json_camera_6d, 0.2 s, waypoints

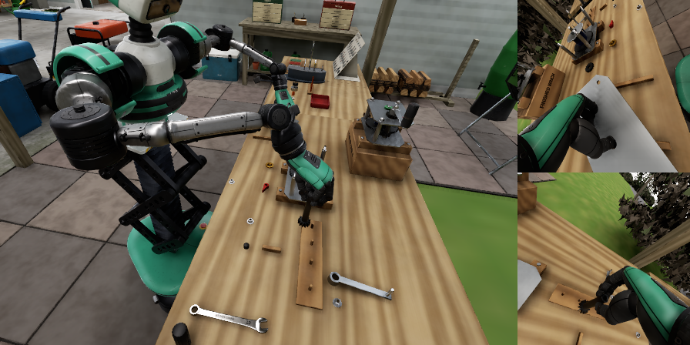R 122 60 617, -5 78 62, 94 25 -24, 7, tips 16 35 124, 24 57 125, 7 58 125, -10 43 56, -22 41 51. L 97 -238 1195, -3 67 74, -32 -70 63, 16, tips 17 -24 124, 16 -65 124, 6 -45 63, -10 -43 56, -22 -41 51. Base. Camera 1447, 5 -78 -62
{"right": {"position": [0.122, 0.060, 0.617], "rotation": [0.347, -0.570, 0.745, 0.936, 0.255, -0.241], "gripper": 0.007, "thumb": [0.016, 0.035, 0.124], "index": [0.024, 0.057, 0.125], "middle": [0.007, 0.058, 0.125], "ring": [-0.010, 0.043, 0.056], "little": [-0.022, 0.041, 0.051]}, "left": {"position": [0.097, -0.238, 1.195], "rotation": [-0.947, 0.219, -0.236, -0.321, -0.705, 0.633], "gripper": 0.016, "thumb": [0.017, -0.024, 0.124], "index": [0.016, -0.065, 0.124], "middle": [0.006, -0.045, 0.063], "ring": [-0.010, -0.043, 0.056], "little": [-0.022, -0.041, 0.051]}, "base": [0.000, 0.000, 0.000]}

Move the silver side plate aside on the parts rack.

{"right": {"position": [0.121, 0.060, 0.616], "rotation": [0.345, -0.572, 0.744, 0.937, 0.253, -0.240], "gripper": 0.000, "thumb": [0.018, 0.047, 0.120], "index": [0.022, 0.048, 0.121], "middle": [0.007, 0.055, 0.123], "ring": [-0.010, 0.043, 0.056], "little": [-0.021, 0.041, 0.051]}, "left": {"position": [0.089, -0.236, 1.189], "rotation": [-0.969, 0.176, -0.171, -0.246, -0.716, 0.654], "gripper": 0.001, "thumb": [0.019, -0.047, 0.117], "index": [0.018, -0.049, 0.120], "middle": [0.006, -0.045, 0.063], "ring": [-0.010, -0.043, 0.055], "little": [-0.021, -0.041, 0.052]}, "base": [0.000, 0.000, 0.000]}
